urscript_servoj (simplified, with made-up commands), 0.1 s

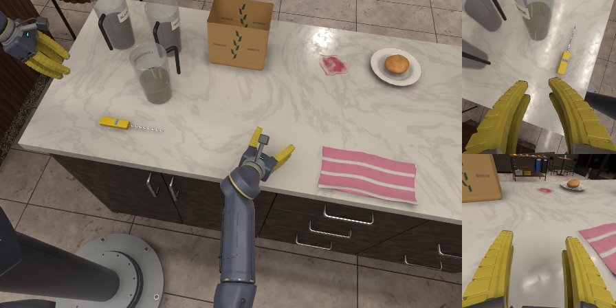R joints 49 42 -65 95 21 -41 -111, 779 -222 67, 88 28 -39, 29 -96 -3, 89. L joints 120 81 -123 144 93 -72 -122, 424 335 193, 42 -22 -88, -47 -88 0, 37. Camera 347 -480 922, 32 33 -89, 75 -66 2
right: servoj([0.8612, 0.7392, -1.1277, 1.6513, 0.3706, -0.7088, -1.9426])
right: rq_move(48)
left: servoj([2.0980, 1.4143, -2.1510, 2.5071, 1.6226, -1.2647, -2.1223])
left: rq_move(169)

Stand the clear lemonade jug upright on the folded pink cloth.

right: servoj([0.8536, 0.7341, -1.1599, 1.7309, 0.3632, -0.6907, -1.9598])
right: rq_move(49)
left: rq_move(172)
